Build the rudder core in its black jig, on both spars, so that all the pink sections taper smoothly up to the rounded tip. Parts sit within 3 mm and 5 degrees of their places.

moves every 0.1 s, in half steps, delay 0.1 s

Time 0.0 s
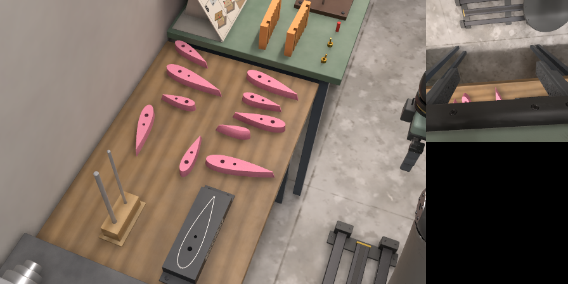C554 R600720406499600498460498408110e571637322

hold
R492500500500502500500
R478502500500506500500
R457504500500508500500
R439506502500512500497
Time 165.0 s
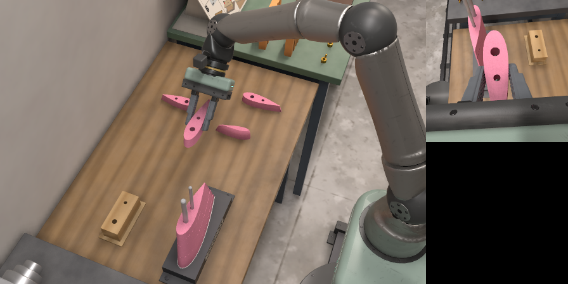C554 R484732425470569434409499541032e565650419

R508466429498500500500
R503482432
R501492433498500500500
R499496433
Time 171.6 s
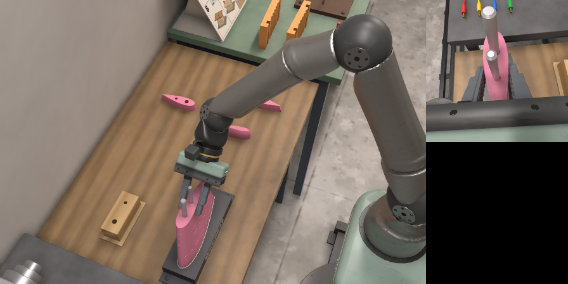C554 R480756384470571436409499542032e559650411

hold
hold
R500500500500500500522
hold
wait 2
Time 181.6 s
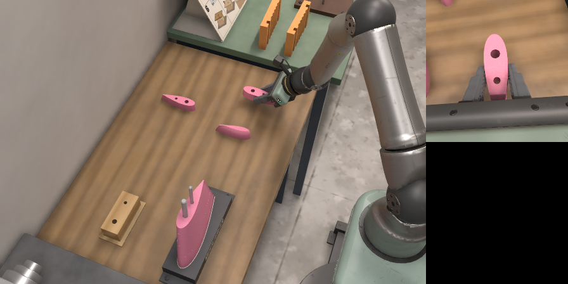C554 R525794508437571532545499589030e576669451

R488430482498492500500
R483426467498484500500
R479428455500478500500
R473432448500476500500
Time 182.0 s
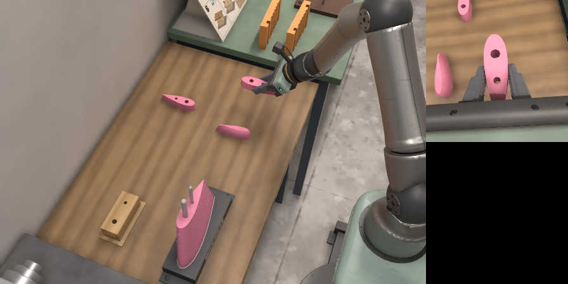C554 R522778502434571526536499593030e580658440

R469434445500472500500
R468436441500470500500
R470438439498468500500
R473440438498468500500
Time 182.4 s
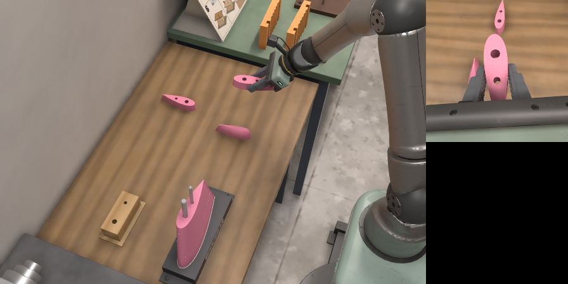C554 R515763489430571512516499599030e581650429

R476444441500468500500
R479448443500468502500
R479450445498470502500
R479454447498468500500
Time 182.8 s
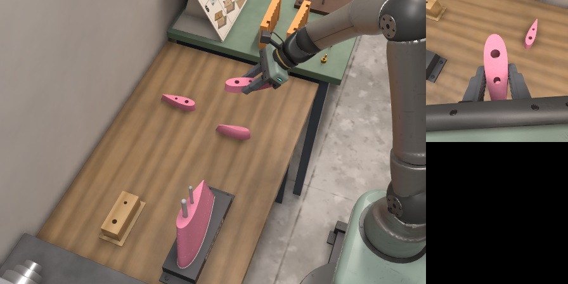C554 R510751475429570495491499600030e582646421

R477458447500468500500
R477460445500468502500
R479462443498468502500
R481464443498470500500
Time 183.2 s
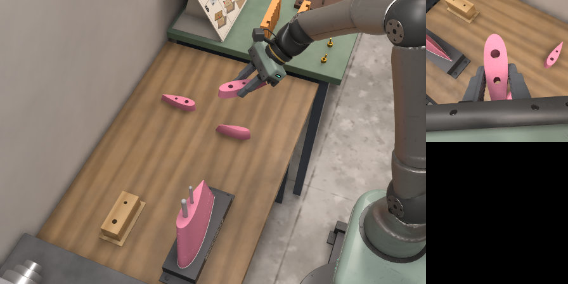C554 R506741463432570477467499594030e582644416

R480466441498470500500
R477468437498468500500
R477474437500468500500
R477476437500468502500
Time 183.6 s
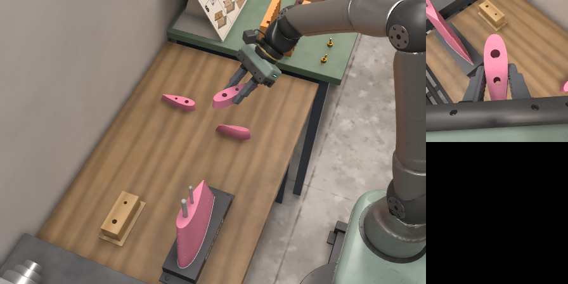C554 R502734449440570461446500584030e581642412

R479476437498468502500
R480478439498470500500
R481480436498470500500
R481482432498468500500
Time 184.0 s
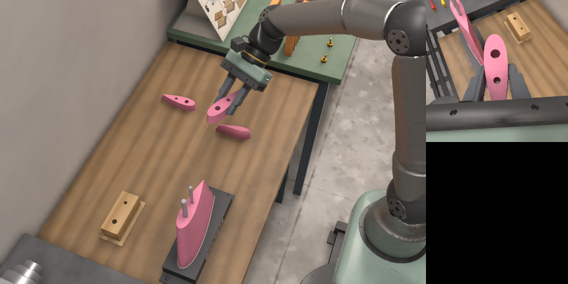C554 R497729435450569448427500569030e579642410

R477484427498470500500
R476488421498472500500
R476492421500478502500
R475496427498484502500
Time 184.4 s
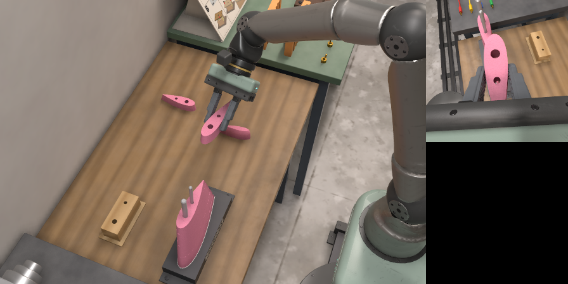C554 R493726418463568437414500551030e576642407

R477498433498490500500
R476500440498492500500
R477500437498494500500
R478502439498494500500
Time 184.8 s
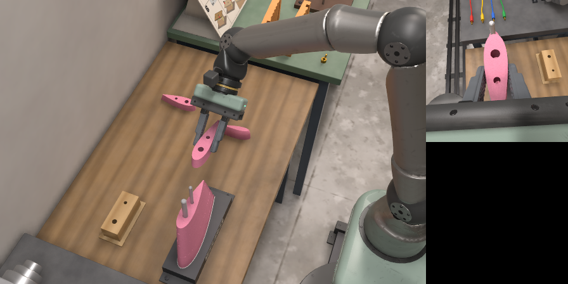C554 R488725403468567434410500543030e574642405

R478502441e495500495
R477502443500498500500
R481504455
R485506464
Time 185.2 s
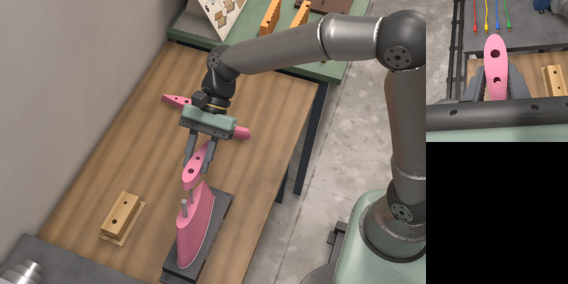C554 R483726390470567432409500541030e572642403

R491512475
R492516481
R493518485
R493516487
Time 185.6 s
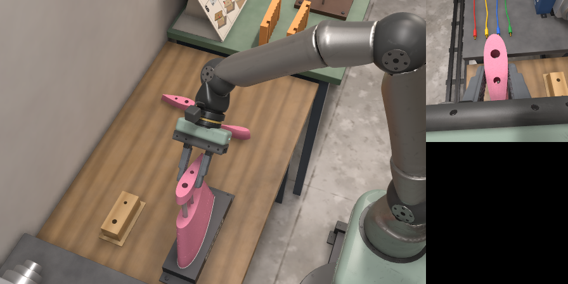C554 R480729385470567432409500541030e570642403

R496508491
hold
hold
hold
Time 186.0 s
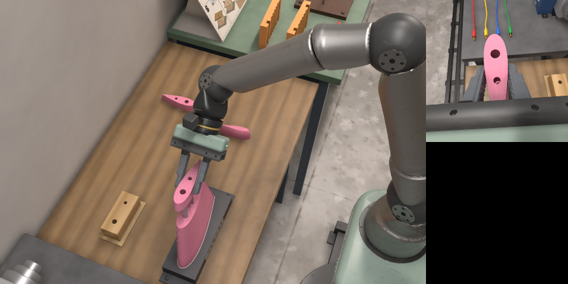C554 R480730383470567432409500541030e570643403

hold
R500502500
R498504500
R498506500
R500508500
R500510500502498500500
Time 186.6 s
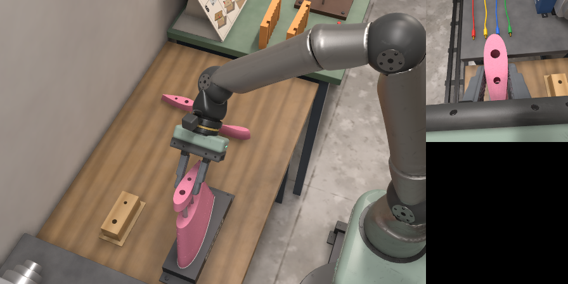C554 R479732383470567432409500541030e569643404

R500510500504498499500
R500512500506500499500
R500512500507502496500
R500512500
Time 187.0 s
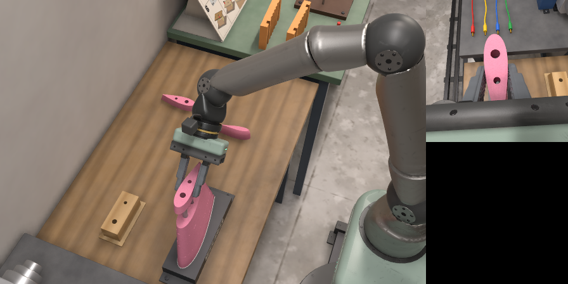C554 R479734383471570435409500541030e568643403

R500510500
R500510500
R500512500
R500512498
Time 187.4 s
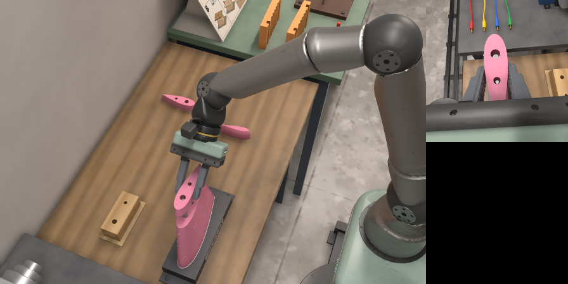C554 R479737383471571436409500541030e567644404

R500510498
R500508500
R500506500
R500504500
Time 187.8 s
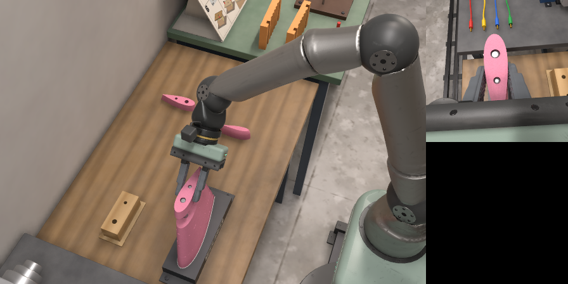C554 R479739383471571436409500541030e566644404

R500504500
hold
hold
hold
R500504500
